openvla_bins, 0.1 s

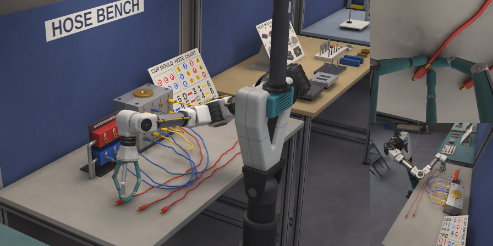R -218 280 2208, -6 99 13, 80 12 -58, 12, tips 0 -15 199, 4 4 200, -14 8 199. Base. Camera 1159, 0 -92 -40

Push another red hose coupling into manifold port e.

129 118 125 130 131 130 17 128 142 122 112 118 118 144 118 119 128 128 128
